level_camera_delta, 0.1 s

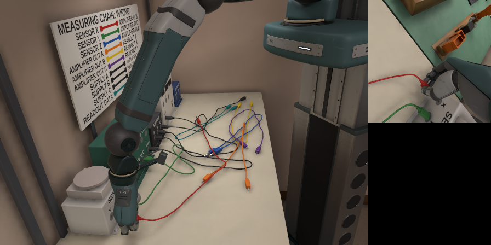R -176 516 531, -9 85 53, -13 51 -85, 8, tips 17 36 124, 23 60 125, 6 58 124. Base. Camera 567, -4 44 90, 100 9 0

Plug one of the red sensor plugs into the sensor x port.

R496501500500500499492t501523490i498489496m500489494 B500500500
